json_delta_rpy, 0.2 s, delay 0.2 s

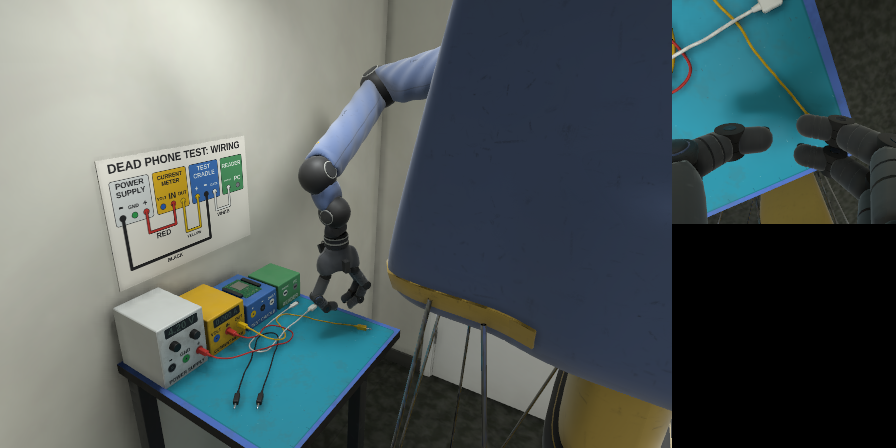R 448 -161 79, -4 -8 -100, -43 -90 9, 20, tips 0 -22 159, 15 20 160, -15 21 160. Camera -67 614 660, 53 -77 -35, -82 -57 1

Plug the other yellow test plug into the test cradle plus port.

{"arm": {"position": {"x": -5.3, "y": -6.8, "z": -6.2}, "rotation": {"roll": 0.4, "pitch": -0.2, "yaw": 7.1}}}
